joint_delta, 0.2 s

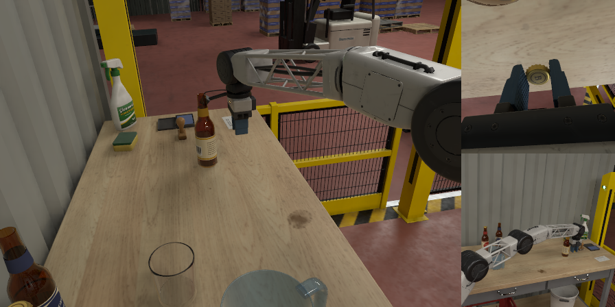R joints -20 40 31 27 0 82 -72, 1130 399 108, 0 0 -100, 100 3 0, 29. Camera 206 567 524, 87 -13 -47, -17 -98 -5

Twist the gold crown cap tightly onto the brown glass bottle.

R499501486481500531501471
